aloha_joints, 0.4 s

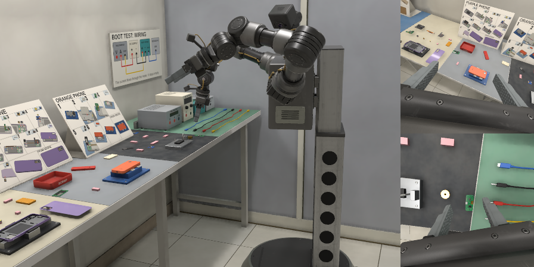R joints 113 27 -113 117 -69 -2 -10, 523 -190 894, 26 0 -97, 14 -99 4, 60. L joints 33 121 -3 132 -55 -2 -43, 432 511 1184, 84 13 -53, 9 -99 -10, 110. Torso joints 630. Base. Camera -29 2062 1396, 22 -94 -24, -97 -22 -3
[0.584, 2.107, -0.047, 2.302, -0.962, -0.039, -0.752, 1.00, 1.975, 0.472, -1.976, 2.040, -1.209, -0.034, -0.178, 0.54, 0.630, 0.000, 0.000, 0.000]

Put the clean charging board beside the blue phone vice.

[0.583, 2.108, -0.046, 2.303, -0.962, -0.038, -0.751, 1.00, 1.967, 0.488, -2.000, 2.015, -1.161, 0.015, -0.515, 0.54, 0.630, 0.000, 0.000, 0.000]
